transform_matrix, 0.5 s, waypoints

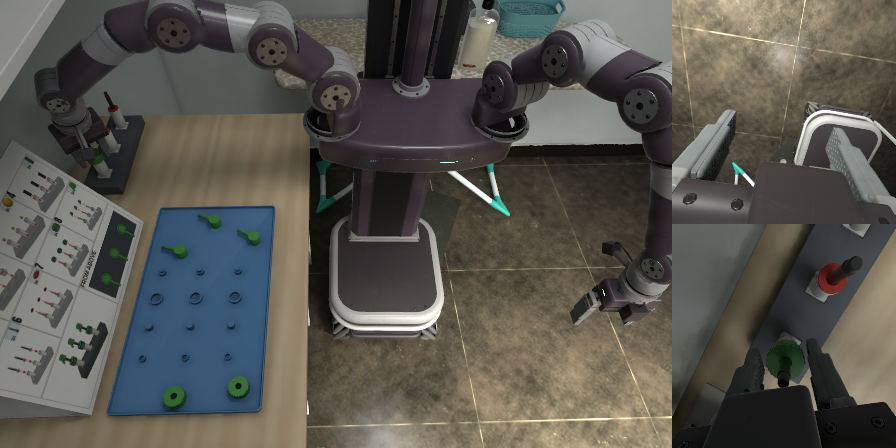R 115 -744 896, -21 -18 -96, -67 74 0, 45. L 450 371 777, 0 0 -100, 0 -100 0, 94. Base. Camera 839 -183 1633, -59 0 -81, -1 100 1
right matrix: -0.712 -0.671 -0.207 0.115 -0.645 0.742 -0.184 -0.744 0.277 0.003 -0.961 0.896; gripper: 0.045
left matrix: 1.000 0.000 -0.002 0.450 0.000 -1.000 0.000 0.371 -0.002 0.000 -1.000 0.777; gripper: 0.094
base: 0.000 0.000 0.000

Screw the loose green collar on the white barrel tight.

right matrix: 0.008 -1.000 0.000 0.115 -0.962 -0.008 -0.272 -0.743 0.272 0.002 -0.962 0.897
left matrix: 1.000 0.000 -0.003 0.450 0.000 -1.000 0.002 0.371 -0.003 -0.002 -1.000 0.778
